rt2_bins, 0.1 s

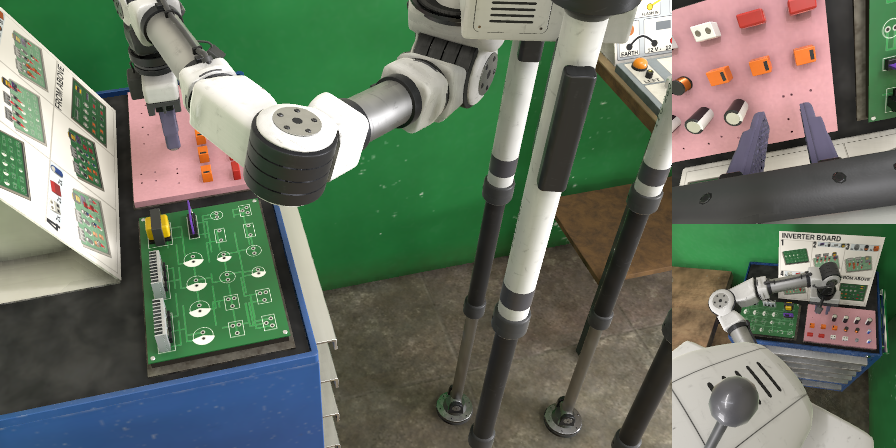R 661 31 1048, 0 0 -100, -32 95 0, 32. Base. Camera 308 914 1732, 8 -71 -70, -100 -10 -2

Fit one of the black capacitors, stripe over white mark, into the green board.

0 131 120 128 128 128 128 181 128 128 128
